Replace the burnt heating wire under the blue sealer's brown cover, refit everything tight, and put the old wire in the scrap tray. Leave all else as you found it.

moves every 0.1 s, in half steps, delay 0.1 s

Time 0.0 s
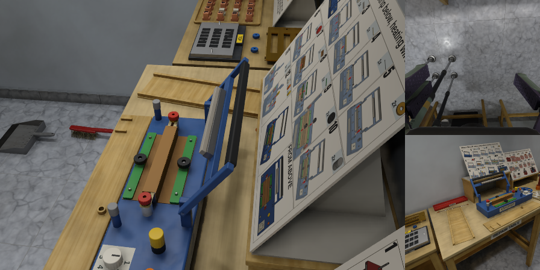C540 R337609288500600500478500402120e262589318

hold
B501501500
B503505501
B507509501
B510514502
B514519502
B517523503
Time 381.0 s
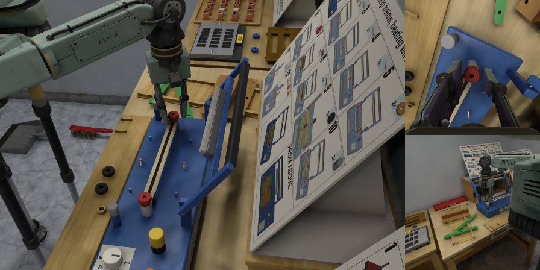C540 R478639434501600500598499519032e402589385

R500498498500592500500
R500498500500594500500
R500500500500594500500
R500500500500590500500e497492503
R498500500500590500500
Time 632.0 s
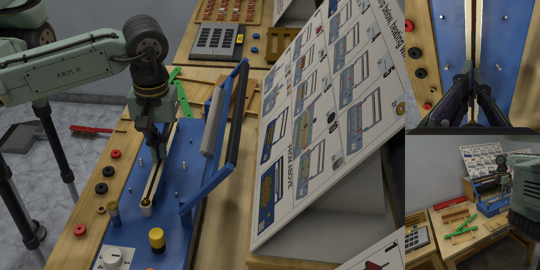C540 R473641403500600500599500485000e385594384

R500500500
hold
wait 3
R500500500500500500506
hold
hold
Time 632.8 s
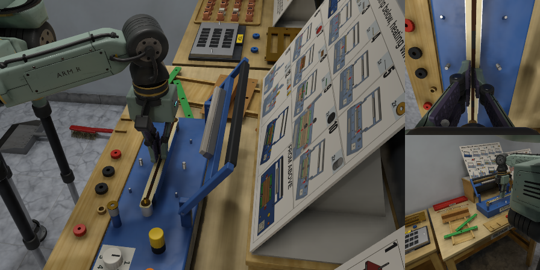C540 R473640403500600500599500485007e385594384

R500502500
hold
R502500498
R502500498
R502502500
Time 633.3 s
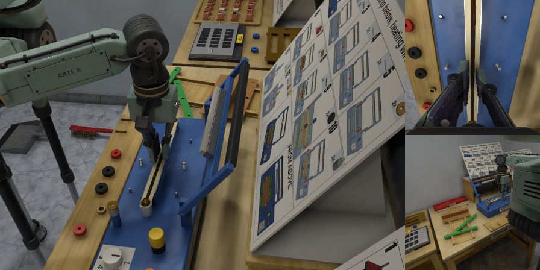C540 R473641402500600500599500485010e386594384

hold
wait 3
R500502500
hold
R498502500
R500502500
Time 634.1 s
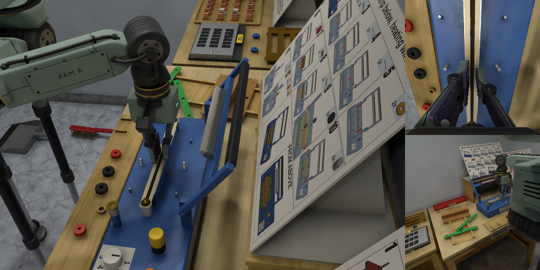C540 R473641403500600500599500485010e386594383

R500504500
hold
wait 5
R500504500500500500497
hold
R500504500500500500497
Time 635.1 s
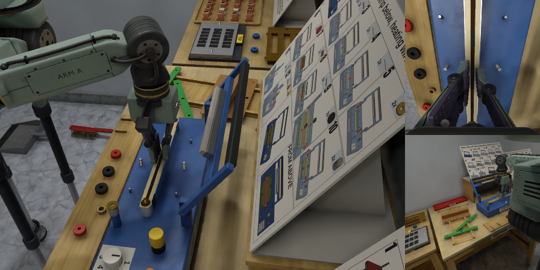C540 R473641403500600500599500485007e386594383

hold
hold
hold
hold
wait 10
R500498498
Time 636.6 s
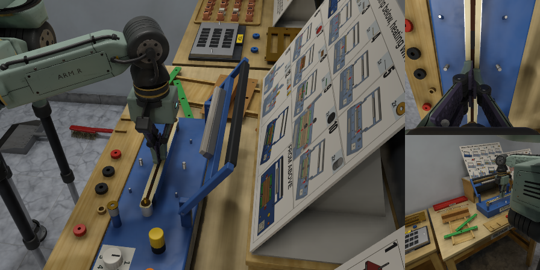C540 R473641403500600500599500485000e386594383

R502494498
R502490500
R500486500500500500521
R498484500500498500500
R500484500500492500500
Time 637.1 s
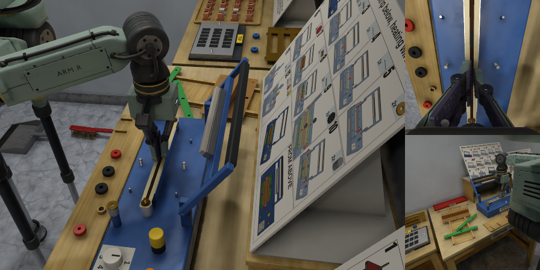C540 R473639402500600500599500485004e386593384

R501484504500484500500
R504484509500476500500e508492502
R503490513500472500500
R502496517500470500500
R502498521500470500500e508500500
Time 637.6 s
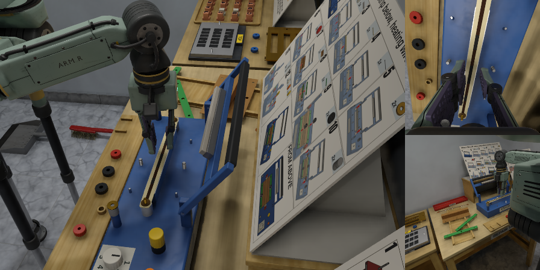C540 R473635405500600500600500505022e387592384

R501498523500468500500e505484503
R501498523500468500500e503474507
R504500521500468500500
R505502522500466500500e512500501
R505502524500464500500
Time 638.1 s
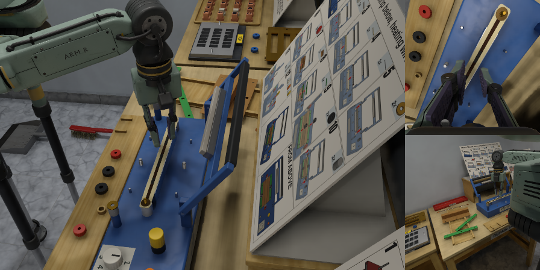C540 R474635411500600500594500535022e389590384

R505500524500464500500
R505498524500466500500
R505500526500464500500e514504501
R503500525500464500500
R501500523500464500500
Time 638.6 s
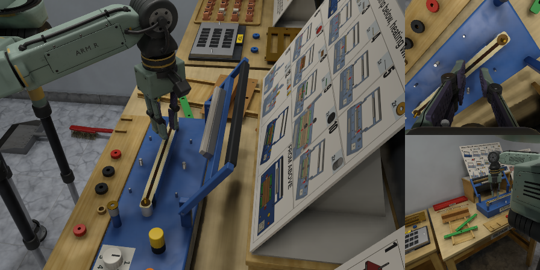C540 R475635417500600499576500565022e393591384

R503500523502464500500e515504499
R503500525502466500500e511486505
R503498525500466500500e507472508
R503498523500466500500
R504500521500468500500
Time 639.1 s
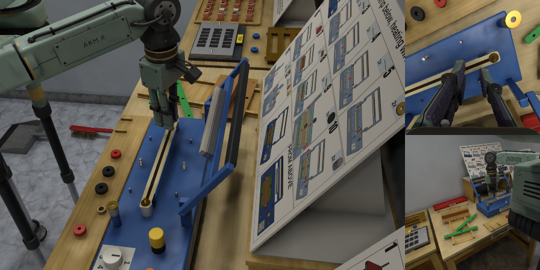C540 R476635424500600500550500586022e396589385

R504500521500468500500e514504501
R503500523500468500500
R501500523500470500500
R502502519500472500500
R502504517500480500500
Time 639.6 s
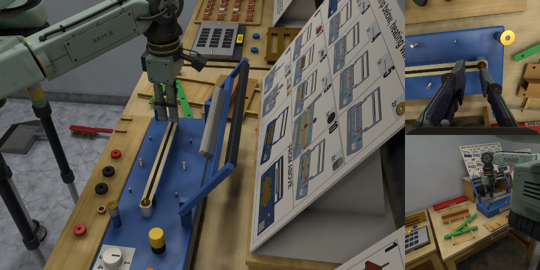C540 R477635430500600499522501597022e400591385

R503508515500490500500
R503512513e506500501
R504514511502498500500
R502514509
R501512504500500500500
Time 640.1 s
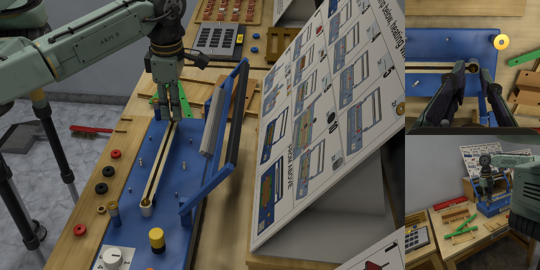C540 R478637434500600500515500599022e403592385

R502512502
R502512500
hold
hold
hold
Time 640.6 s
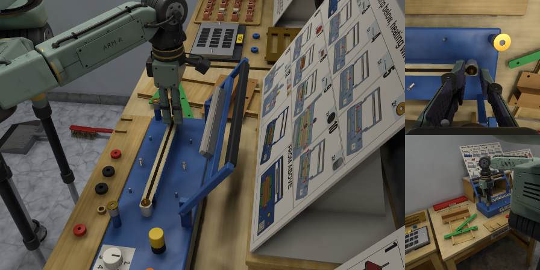C540 R478640434500600500515500599022e404594385

R496500499
R496502499
R498502498
R498502498
hold
R500502500
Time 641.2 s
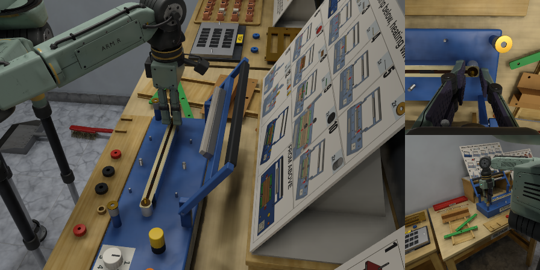C540 R477640434500600500515500599022e403594385

hold
hold
hold
R500500502
R502500502
R502500502
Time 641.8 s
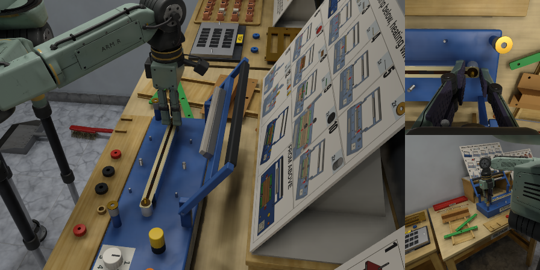C540 R477641434500600500515500599022e403594385

hold
hold
hold
R500502500
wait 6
R500502498
hold
hold
